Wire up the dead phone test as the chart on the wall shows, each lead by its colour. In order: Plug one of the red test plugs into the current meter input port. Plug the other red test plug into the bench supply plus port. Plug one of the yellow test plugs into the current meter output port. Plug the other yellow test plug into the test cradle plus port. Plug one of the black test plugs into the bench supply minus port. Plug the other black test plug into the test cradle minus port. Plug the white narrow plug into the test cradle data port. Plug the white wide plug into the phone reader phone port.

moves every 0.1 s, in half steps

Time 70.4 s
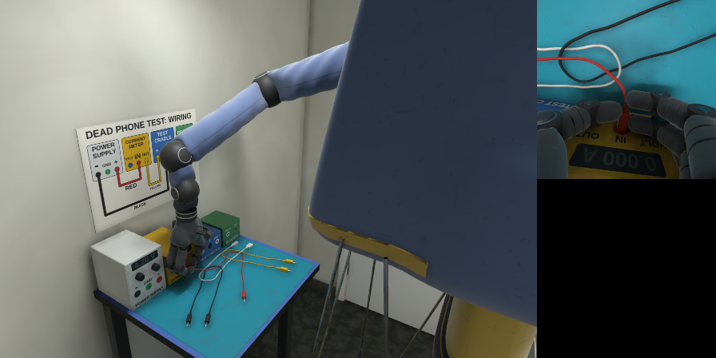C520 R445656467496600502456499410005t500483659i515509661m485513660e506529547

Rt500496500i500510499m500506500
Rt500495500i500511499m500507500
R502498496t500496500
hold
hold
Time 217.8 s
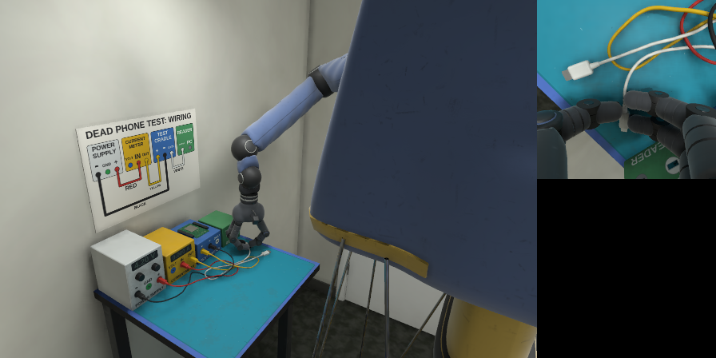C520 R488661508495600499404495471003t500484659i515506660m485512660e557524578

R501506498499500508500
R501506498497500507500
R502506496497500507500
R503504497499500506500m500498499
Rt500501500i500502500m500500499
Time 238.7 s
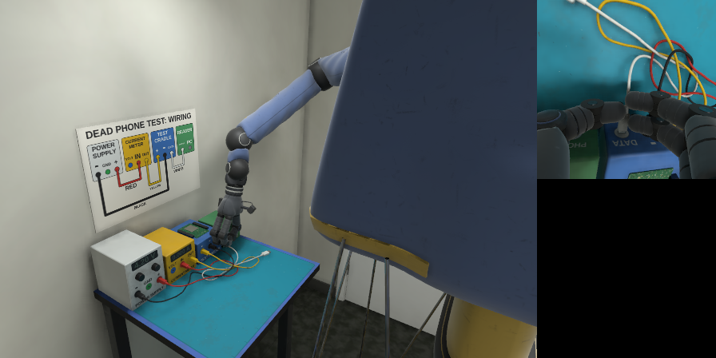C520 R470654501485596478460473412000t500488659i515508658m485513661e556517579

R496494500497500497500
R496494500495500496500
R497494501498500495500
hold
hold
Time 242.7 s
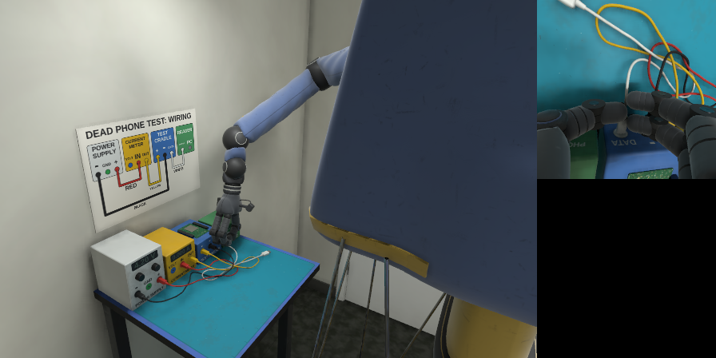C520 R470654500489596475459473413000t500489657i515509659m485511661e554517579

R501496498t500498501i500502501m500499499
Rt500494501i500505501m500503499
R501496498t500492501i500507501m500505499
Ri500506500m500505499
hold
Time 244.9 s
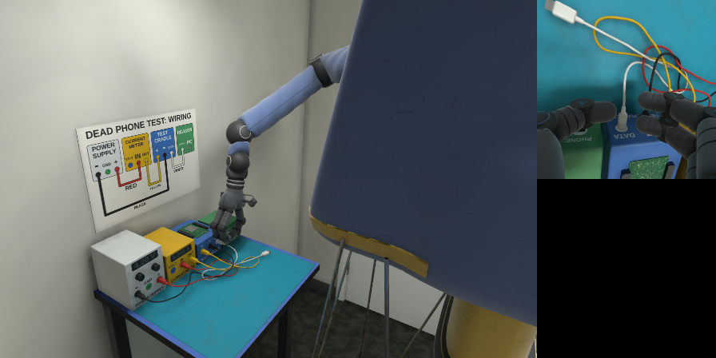C520 R472648500487596477451473417023t500477658i515522660m485522660e558514580

R515490491503526499500
R517490492503528499500
R519490493503528497500
R517490492503530497500e508500501
R519492493503532497500
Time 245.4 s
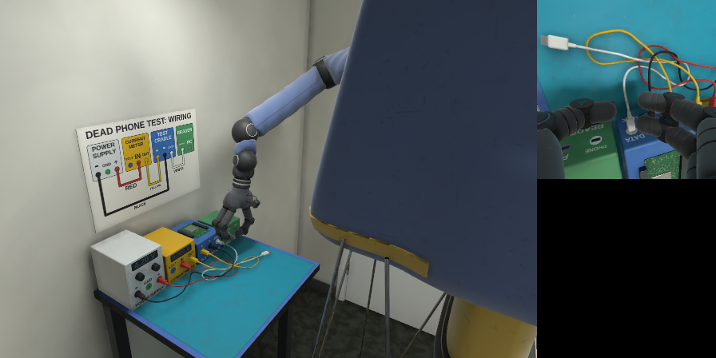C520 R477646499483597483431476432023t500477658i515522660m485522660e560515581

R520494494503534497500
R523494493503534497500
R523492493503534497500
R525496494502536496500e502502501
R523500493502536496500
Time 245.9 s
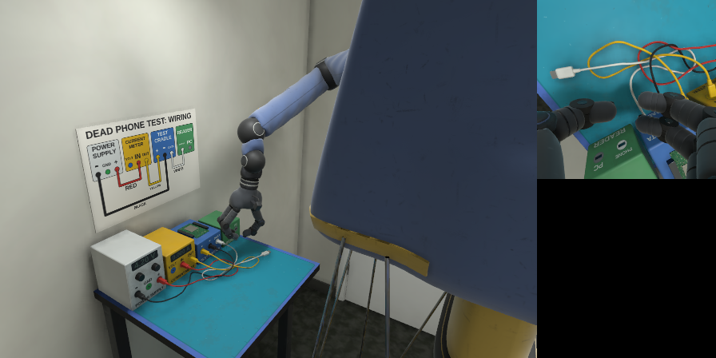C520 R482645498482598490414479454023t500477658i515522660m485522660e562517581

R523500493502536495500
R522498495502536495500
R526502496502538495500
R525502498502538496500
R525504498500538496500
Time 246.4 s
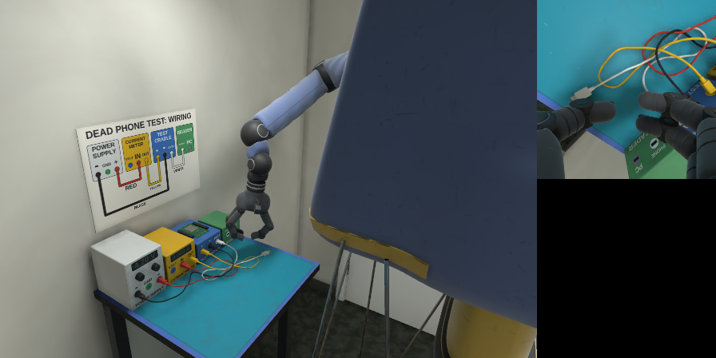C520 R489646498484599498402484490023t500477658i515522660m485522660e561519580

R525506498501536494500e498504499
R523508497501536494500
R521508498500536496500
R521510498500536496500
R518510499500534496500
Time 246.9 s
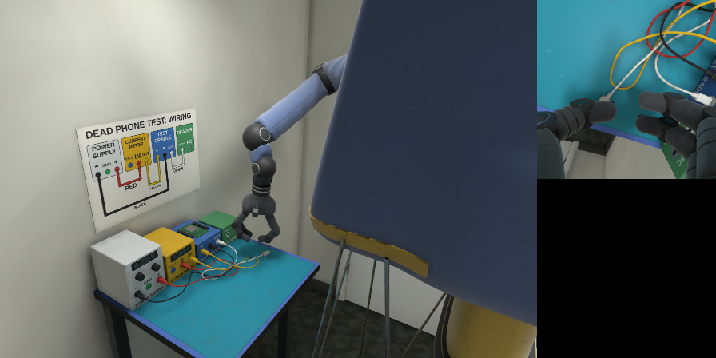C520 R495649498488599502404488523023t500477658i515522660m485522660e560522579

R518512499500534496500e497508497
R516514498500534496500
R513514499500532496500
R513516501499530497500
R511516500499528497500
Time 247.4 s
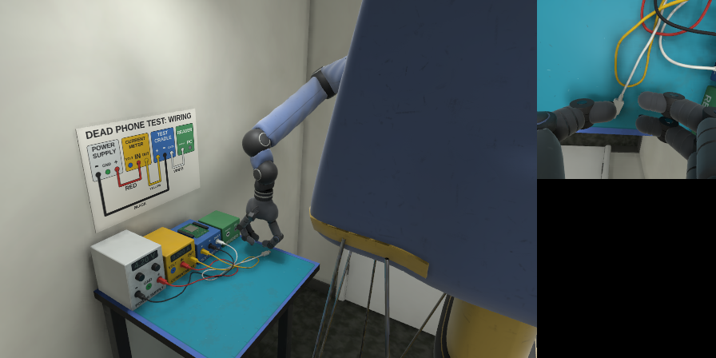C520 R499653499493600504413492549023t500477658i515522660m485522660e560525579

R508514497499526497500
R504510495499520497500
R503506497498512499500
R502504496500508500500e518518499
R501504494500508500500e541556492
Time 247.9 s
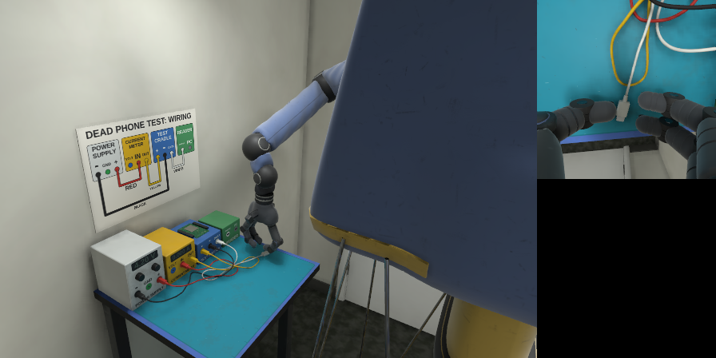C520 R500656499495600504424494565023t500477658i515522660m485522660e561529578

R502504496500510500500e563586487
R502504496500508500500e569596478
R500504496500506500500e563596471
R501506498500506500500e561594466
R505508504503506499500e550574472
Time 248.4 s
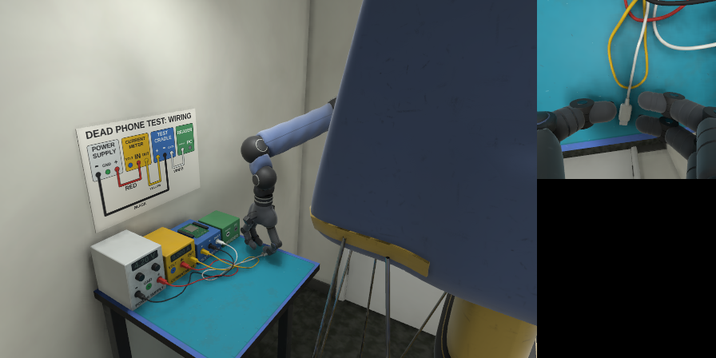C520 R501658498496600503429496570023t500477658i515522660m485522660e576553572

R505508502503504499500
R501506498e504498502
R500504496e493482510
hold
R502500496
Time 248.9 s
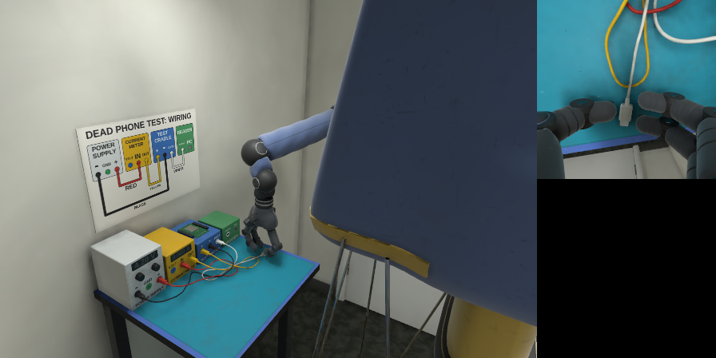C520 R501660499497600504430495572023t500477658i515522660m485522660e578555571

hold
hold
hold
R499502497e501486507
R499506497e496480509
R498508499500498500500e497482507
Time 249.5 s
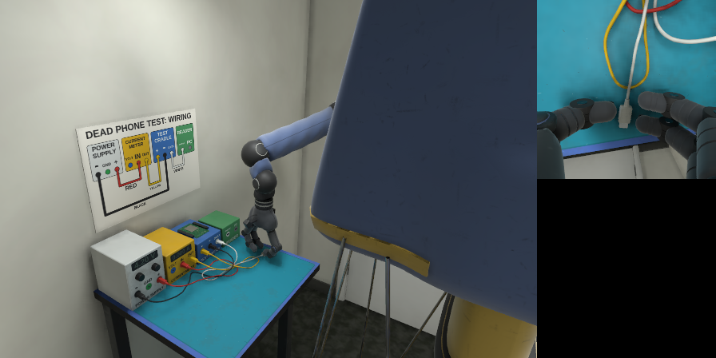C520 R501661499497600504430495571023t500477658i515522660m485522660e576553571

R501510498e501486507
R501510498e499486508
R501508498500498500500e499486508
R501504498
hold
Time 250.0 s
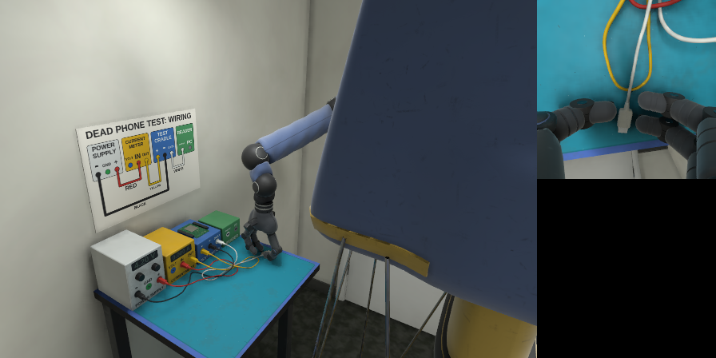C520 R501664499497600503429495570023t500477658i515522660m485522660e574550573

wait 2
Rt500506500i500495500m500495500
hold
Ri500495500m500495500
Rt500503500i500495500m500495500
Ri500495500m500495500
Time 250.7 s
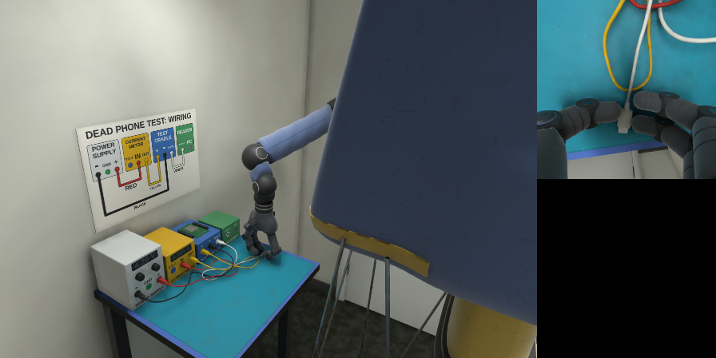C520 R501664499497600503429495570011t500483658i515516660m485516660e574551572

Rt500503500i500495500m500495500
Rt500498500i500495500m500500499
Ri500495500m500500499
Ri500495500
Rt500503499i500500499m500498499
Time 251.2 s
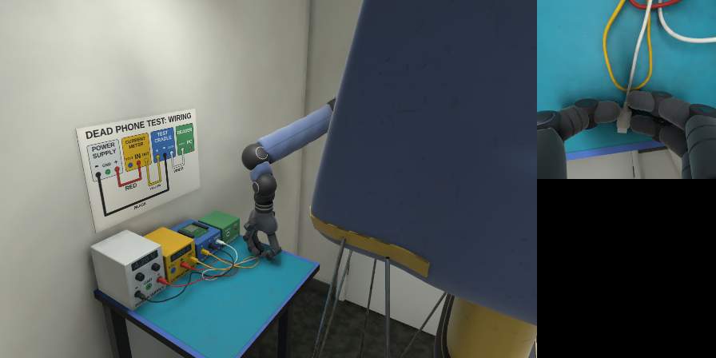C520 R501664499497600503429495570008t500481659i515509660m485515660e574551572

Rt500505498i500500499m500496499
Ri500500499
hold
R501494498t500505498i500499499m500495498e502492505
R501490498e499482508
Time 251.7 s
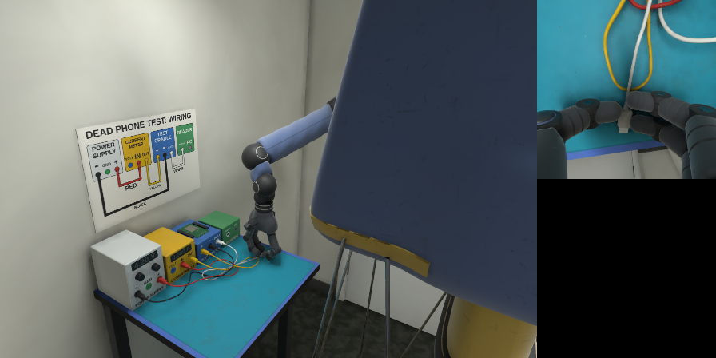C520 R501663499497600503429495570006t500483659i515509659m485515660e574550573

R501486498t500505497i500498499e495476511
R501486498e492472512
R501486498
R502484496t500505498m500493497
R499488497
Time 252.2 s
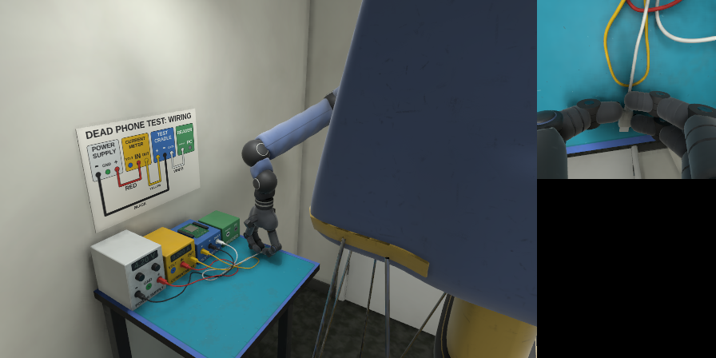C520 R501661500497600503429495570005t500484658i515507658m485516661e572545575

hold
hold
hold
R501494498500498500500
R501492498500496500500i500499500m500491496
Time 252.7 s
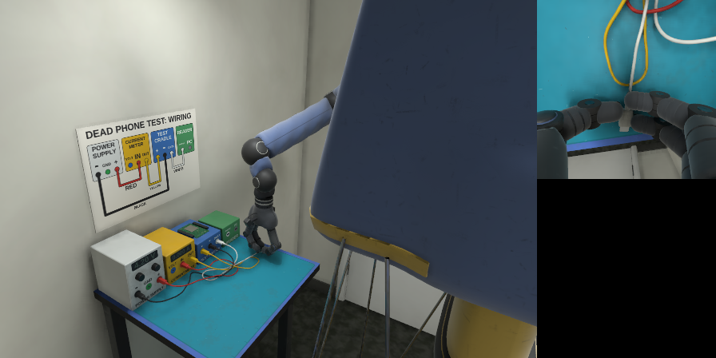C520 R501659500497600503428495570005t500484659i515507658m485516661e572545575

R499490497502488501500t500505498
R497490497502482501500
R496490498500478500500t500506497e499488506
R496490498500474500500
R496490498502472501500
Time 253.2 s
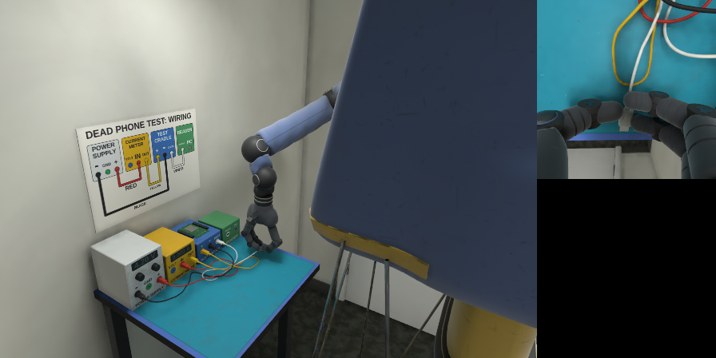C520 R500658500495600503416494555004t500484659i515506658m485516662e571543576

R494488499503472499500
R491488500503470499500
R489490500500468500500
R491492500500468500500
R490492502502466501500
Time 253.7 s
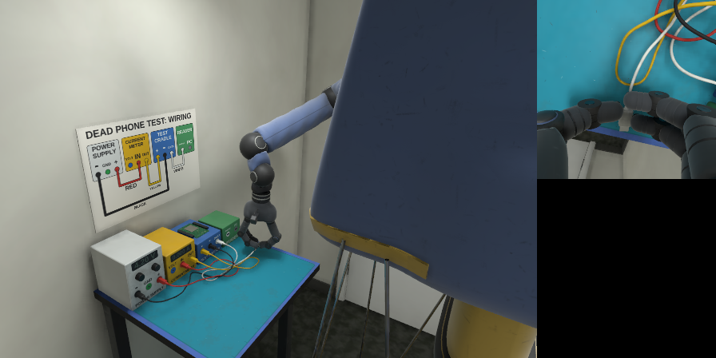C520 R498656501495600503405494531004t500485659i515506658m485516662e570541576

R488492503502466501500e502484505
R487492505502466501500
R486494507502464501500
R488496508501464503500
R487492509501464503500
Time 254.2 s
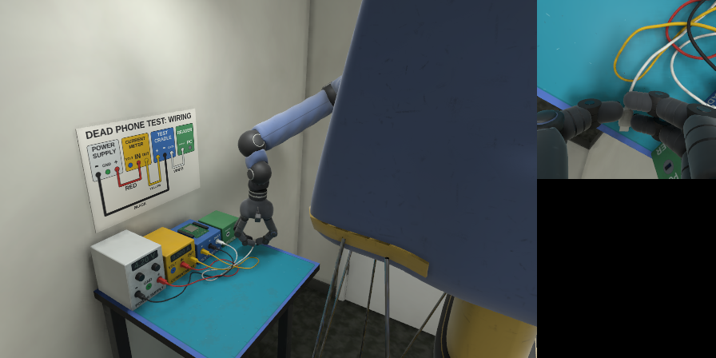C520 R494655503493600502400493495004t500485659i515506658m485516662e569538577

R485492509502462501500
R483494508500462500500
R483494508499464502500e504486506
R483494508501464503500
R484494506501464503500
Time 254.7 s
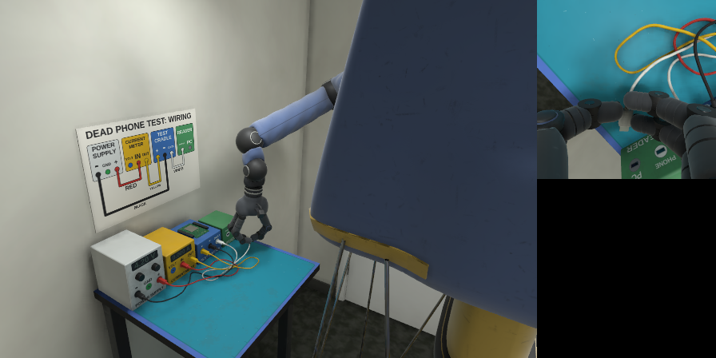C520 R489654506491600500408492461004t500485659i515506658m485516662e569535578

R486496507502464501500
R486498507502466501500
R486498507499466502500t500505497m500490494
R486498507499468502500
R486496507501468503500e501486503
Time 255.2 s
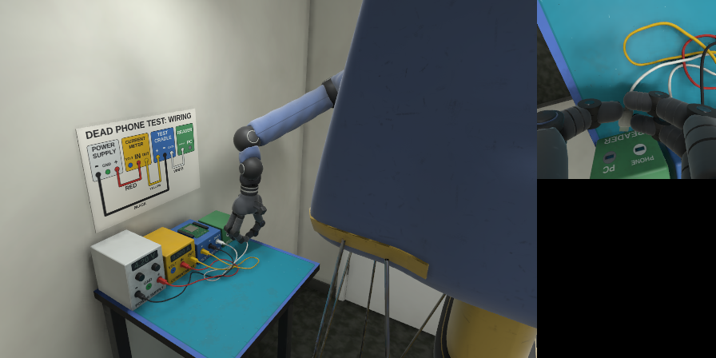C520 R485654508491600497425491435004t500484659i515506658m485516661e569533579

R487496505501470503500
R487498505500472500500
R490500507500472500500
R489498506499474502500
R491500505499476502500
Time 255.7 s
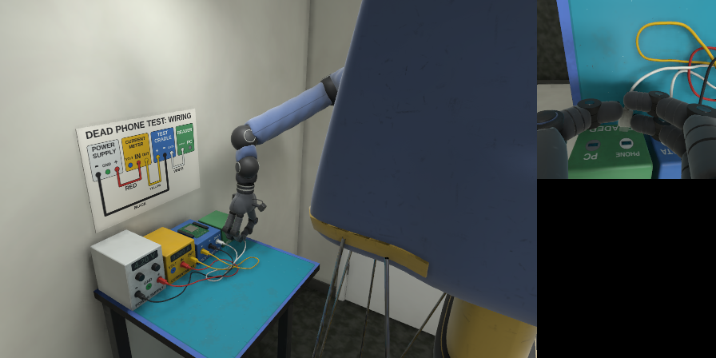C520 R482654510491599494444490418004t500484659i515506658m485516661e568531579

R492498503500480500500
R492496503502484501500
R492494503
R493496501500498500500
R496496500
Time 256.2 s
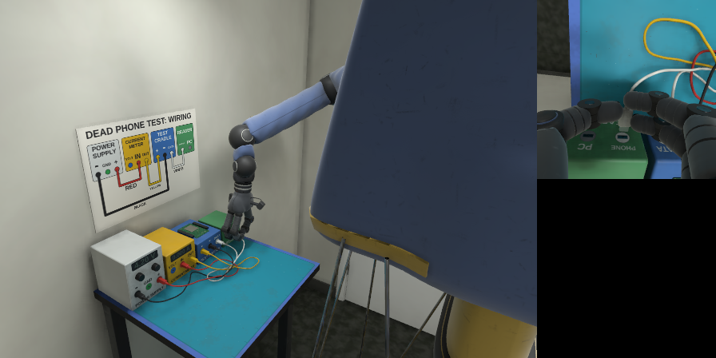C520 R480654512491599494452490413004t500484659i515506658m485516661e567530579

R496498498
R498498499
hold
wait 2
R499496497502500501500
R498496499504500502500
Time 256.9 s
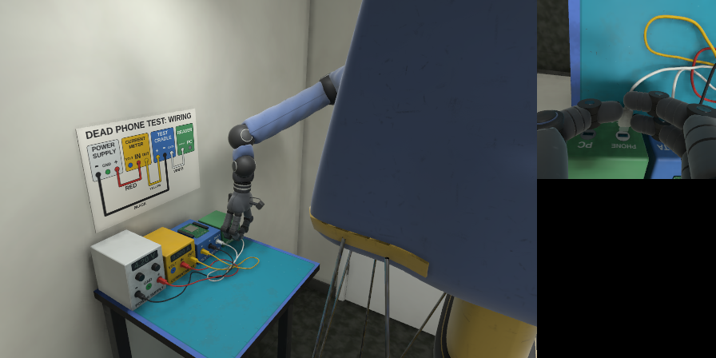C520 R479654512491599494452490413004t500484659i515506658m485516661e567530579

R496496498504500500500
R497496497504502500500
R497496497506502501500
R499496497
R499496497
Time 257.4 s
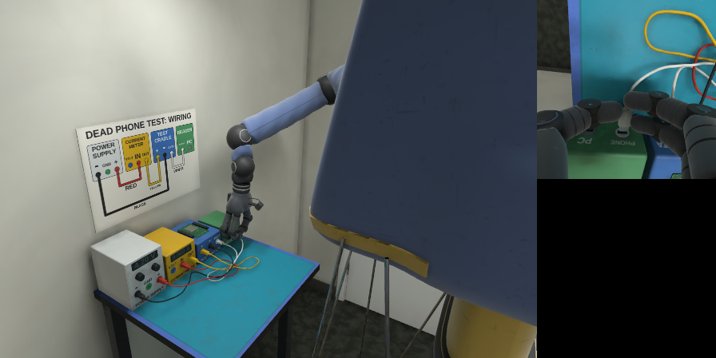C520 R478653512490600498452494413004t500484659i515506658m485516661e564530578

hold
hold
R500498500501500503500
hold
R500496500499502502500
hold
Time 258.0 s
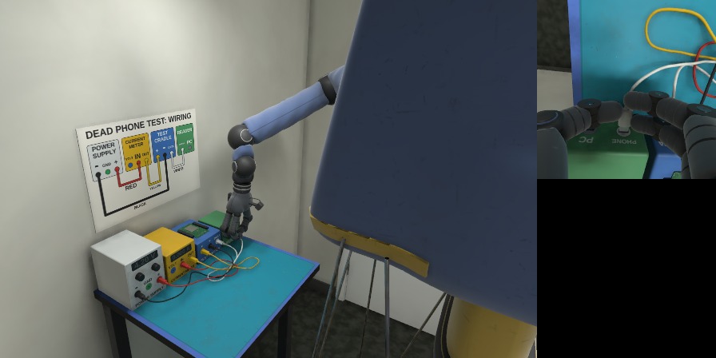C520 R478653513489599498451493413004t500484659i515506658m485516661e565530579

hold
R499498497
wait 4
R499496497
R496496498t500508496i500498499m500488493
Ri500497498
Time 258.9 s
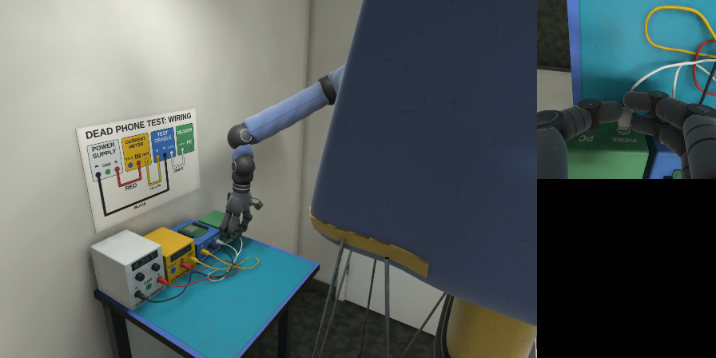C520 R478653513489599498451493413004t500484659i515506658m485516661e565530579

R496498498t500510494i500496499m500489495
R496496500
R496496500t500510494
R496496500m500487493
R495496502
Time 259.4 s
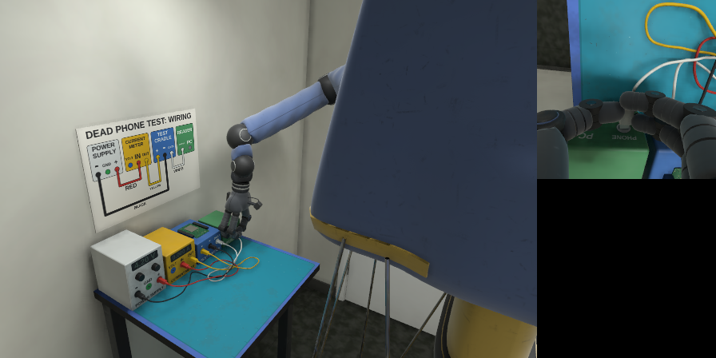C520 R477653513489599498451493413001t500486658i515502657m485517663e565530578

hold
hold
hold
hold
hold
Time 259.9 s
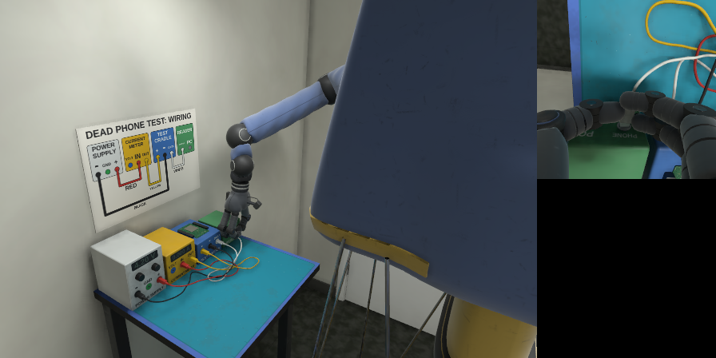C520 R477653514489599498451493413000t500487658i515502657m485517663e565530579

hold
Rt500507496
Rt500508496i500499499m500485491
hold
hold
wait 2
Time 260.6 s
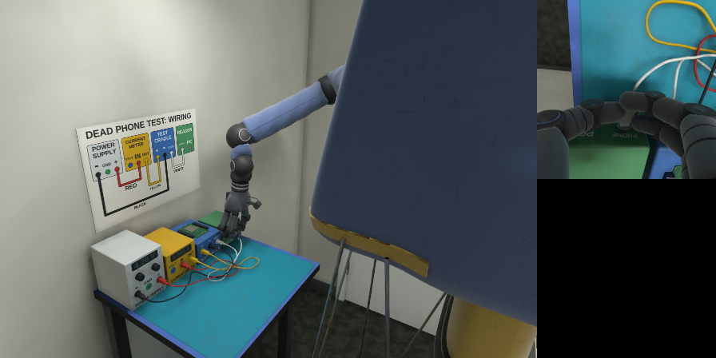C520 R477653514489599498451493413000t500487658i515502656m485517663e565530579

hold
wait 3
Rt500507497i500499500m500484491
R501500498t500504499i500501501m500487493
R502500496499500502500t500502499i500502501m500488493
R504498495497500503500t500502500i500503502m500489494
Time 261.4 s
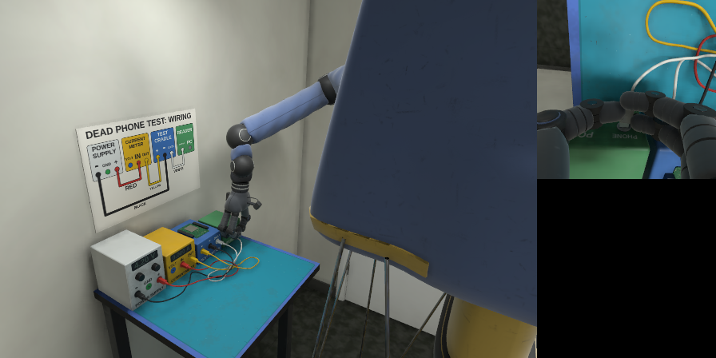C520 R477653514488599498451492413000t500487659i515503657m485515662e565530579

R506498496497500503500t500502499m500491495
R509498495496500505500i500503501m500493496
R510498493494500504500i500502501m500494497
R510498493494500504500m500495498
R507500494494500504500t500503498e524498504
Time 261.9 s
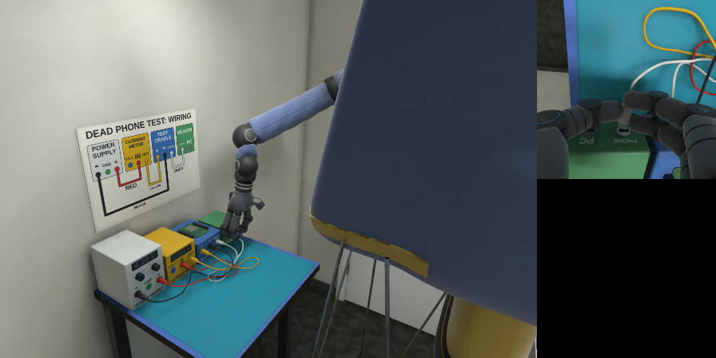C520 R478653513486599493451487414003t500485661i515506659m485514661e571531580

R505500494m500496498
Ri500501500
R502498496499500502500
hold
Rm500496499
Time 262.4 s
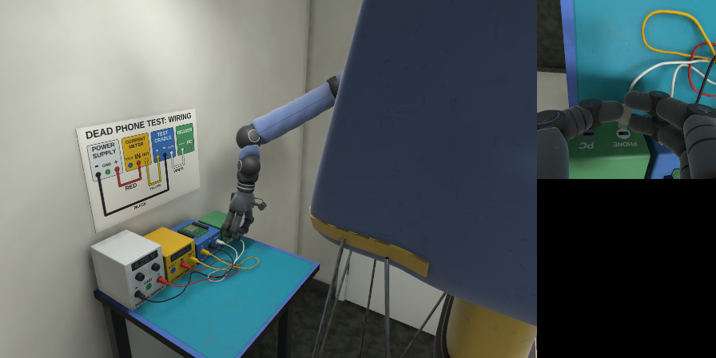C520 R479654512484598491451484414003t500485661i515507659m485514661e574530580

Rt500503497m500496498
R502498496503502499500t500504497i500499500m500495498
R506498496503506497500
R508498497505510498500
R512500499506512496500
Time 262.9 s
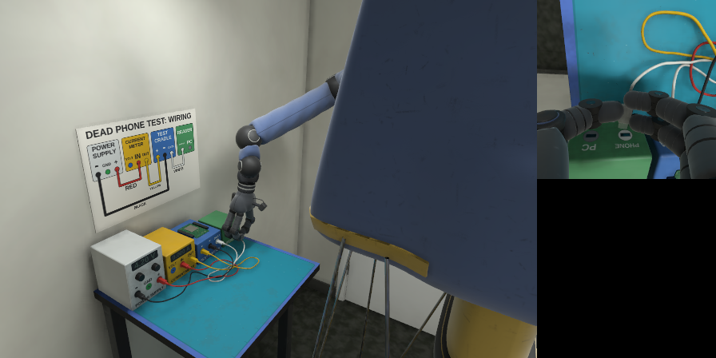C520 R480654512484599494448486416003t500485660i515506659m485514662e573531580

R516502498507512494500
R516502498507514494500
R517506497508514497500
R515510496508514497500
R517512497507514494500
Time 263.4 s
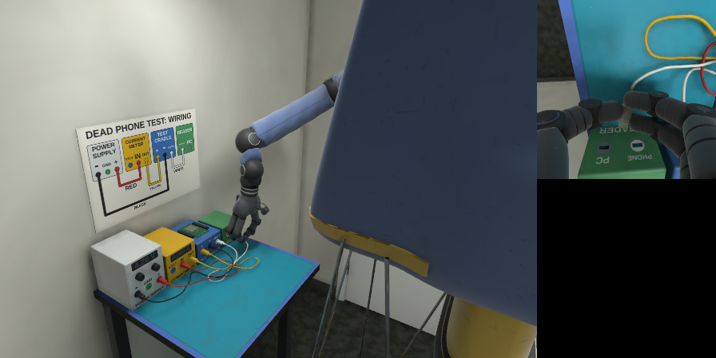C520 R484656512488599501437493422003t500485660i515506659m485514662e570533579

R517512497507514494500
R518512495507514494500
R516512494507512494500
R512512497505510494500
R510512498504510495500
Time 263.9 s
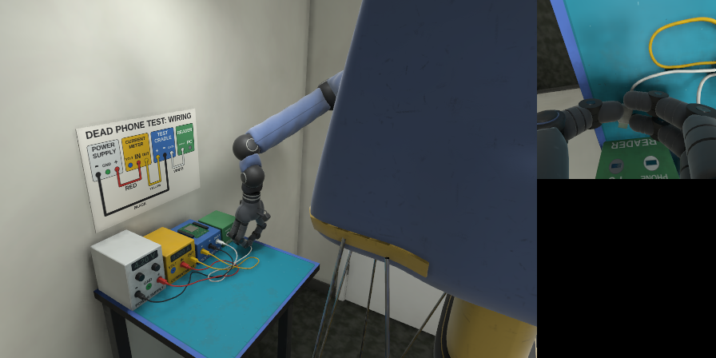C520 R488659512493599507429500429003t500485660i515506659m485514662e565535577

R509512500503506497500
R507510499
R505508498
R503504497
hold
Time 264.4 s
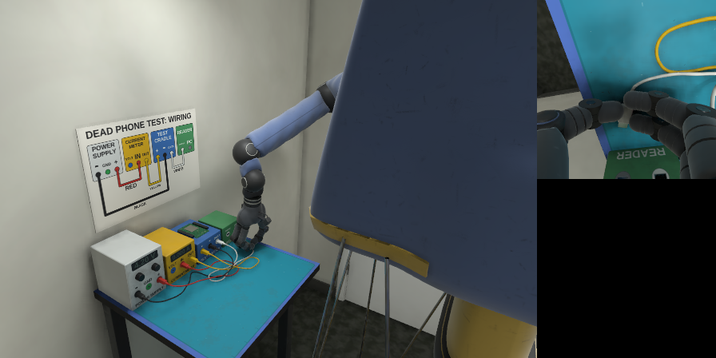C520 R490663513495599509427502432003t500485660i515506659m485514662e565537576

R499498497500502500500t500503498m500496498
Rt500501499m500499499
Rt500499500i500501500m500501500
Rt500497500i500503500m500502500
Rt500496500i500504500m500504500
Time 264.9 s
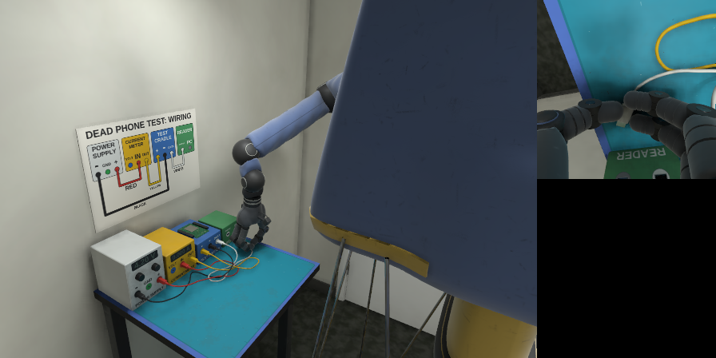C520 R490663513495599509426502433003t500485660i515506659m485515662e565537576

Rt500493500i500511501m500506500
Ri500512501m500506499
Rt500496499
Rt500499499i500505500m500501499
Rm500500499
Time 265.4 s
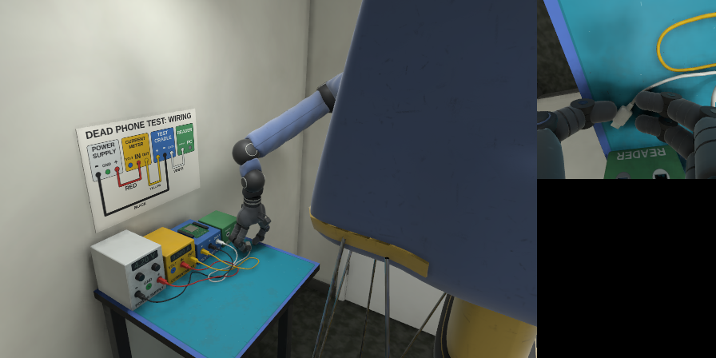C520 R490663513495599509426502433021t500477659i515520660m485521661e565537576

hold
Ri500501500
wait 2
R499496497502510501500e496496500
R498496499504520502500
R497496501504528502500
R497498501502532501500
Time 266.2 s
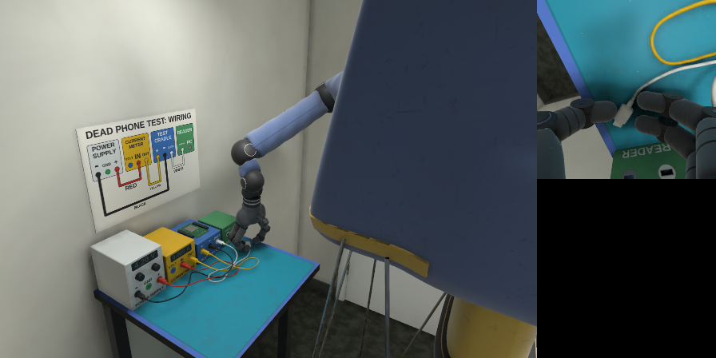C520 R490663513495599511418502443021t500477659i515521660m485521660e563537575

R497500503502532501500
R497502503504528500500
R497502501504520500500e484496497
R497500501502512501500e484486502
hold
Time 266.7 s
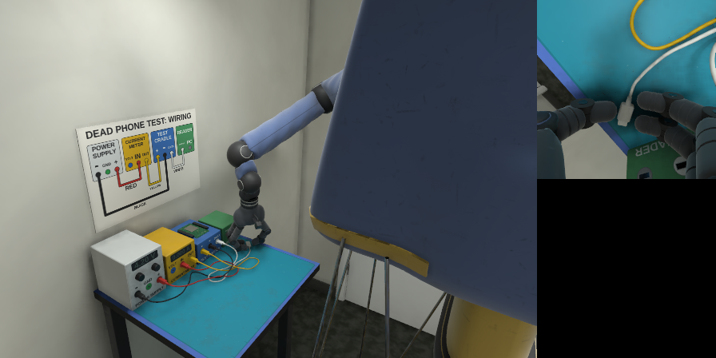C520 R489664514497599514407503462021t500477659i515521660m485521660e559537574

hold
hold
hold
Rt500504500i500496500m500496500
Rt500505500i500495500m500495500
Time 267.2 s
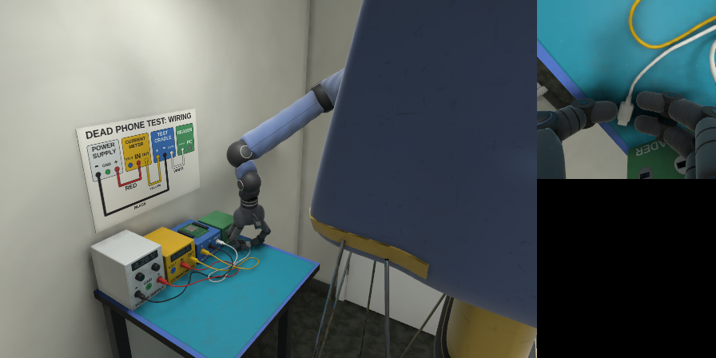C520 R489664514497599514407503463020t500478659i515520660m485521660e559537575

Rt500505500i500495500m500495500
R502496496t500504500i500495500m500495500
Rt500503500i500495500m500495500
Rt500503500i500495500m500495500
Rt500498499i500495500m500500499
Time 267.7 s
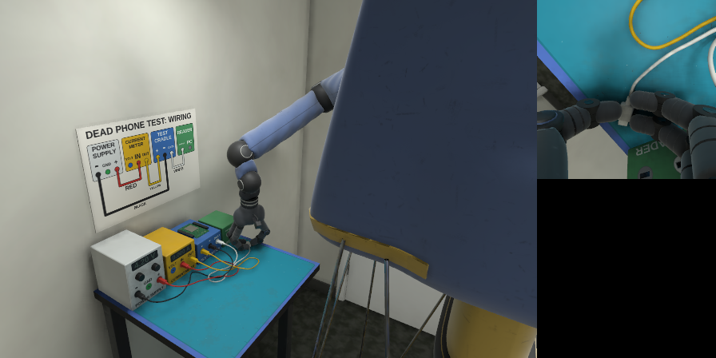C520 R489664514497599514407503462008t500483660i515512661m485515661e559537575

Rt500501498i500500499m500498498
Rt500503498i500500499m500497498
Rt500505497i500499498m500496498
Rt500505498
Ri500497499m500495498
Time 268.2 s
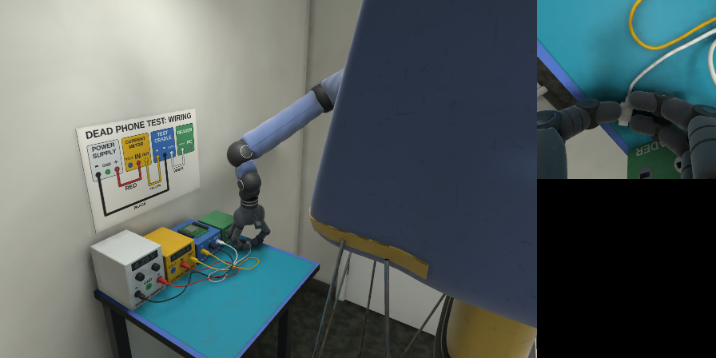C520 R489664514497599514407503462008t500483659i515512659m485515660e559537575

R502494496t500505498
R502488496
R502484496e497482503
R502482496e491472505
R502484496e489472506
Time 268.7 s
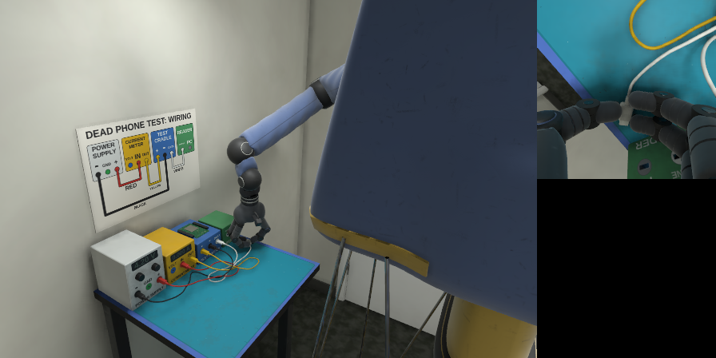C520 R489661514497599514407503462008t500483659i515511660m485515661e558534575

R502488496
R501490498e497486503
hold
hold
hold
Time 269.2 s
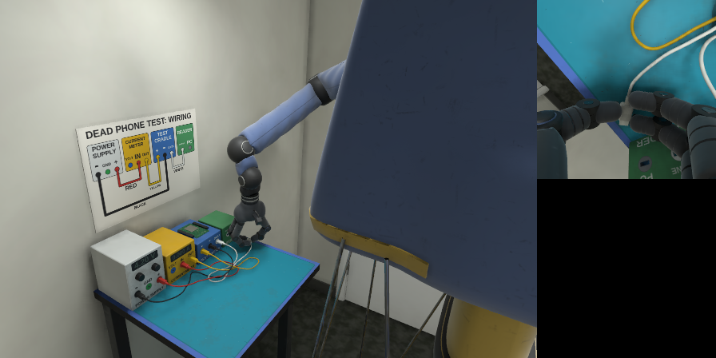C520 R490660514497599514407503462008t500483659i515511660m485515661e556530576

R498494499500496500500
R498490499500490500500
R499488497502484501500
R500486496502478501500
R496482494499474502500
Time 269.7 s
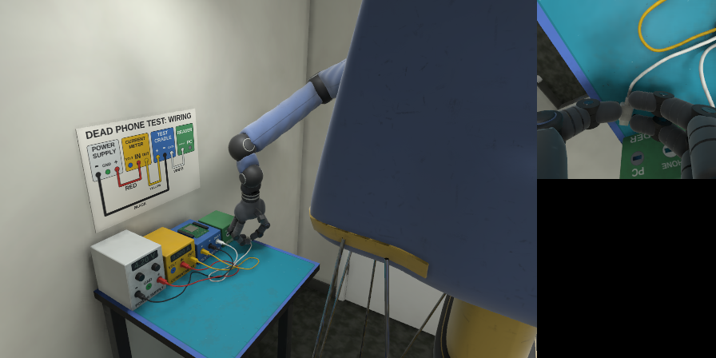C520 R489658514495599514412503452008t500483659i515511660m485515661e557529577

R492480494499470502500
R488482492501468503500
R485484493501468503500
R481488494499470502500e506486505
R479492493499470502500
